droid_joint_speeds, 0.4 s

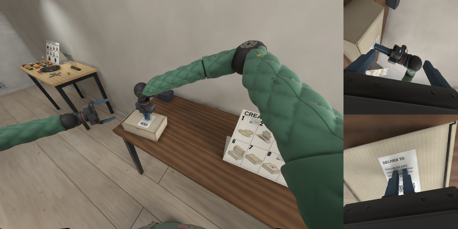R joints 101 9 -114 96 -81 67 -75, 706 169 95, 0 0 -100, -37 -93 0, 10. L joints 60 84 -82 116 19 30 -24, 678 374 189, 52 -86 -3, 20 9 98, 110. Torso joints 660. Base. Head 0 41. Camera 146 7 626, 75 0 -67, 0 -100 1

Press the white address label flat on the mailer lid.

[0.00, -0.01, -0.01, -0.01, 0.00, 0.00, 0.00, 0.56, 0.00, 0.00, 0.00, -0.01, 0.00, 0.01, 0.00, 0.00, 0.001, 0.000, 0.000, 0.000, 0.00, 0.00]
